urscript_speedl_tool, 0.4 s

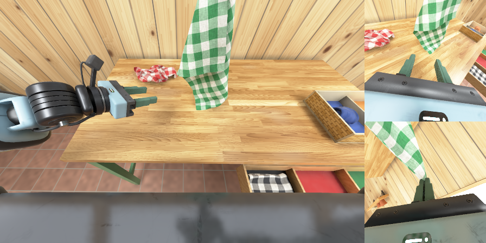R 83 -66 411, 20 47 86, -85 -35 40, 2. L -110 270 293, 68 43 60, 66 0 -75, 50. Base. Head 0 55. Camera 1251, 0 82 57, 100 0 0

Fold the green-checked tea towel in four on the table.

speedl(in_tool([0.009, 0.014, -0.003, 0.16, -0.05, 0.38]), a=5) # right
rq_move(255) # right
speedl(in_tool([0.000, 0.000, 0.000, 0.00, 0.00, 0.00]), a=5) # left
rq_move(139) # left
set_base([0.000, 0.000, 0.000])
set_head([0.00, 0.00])
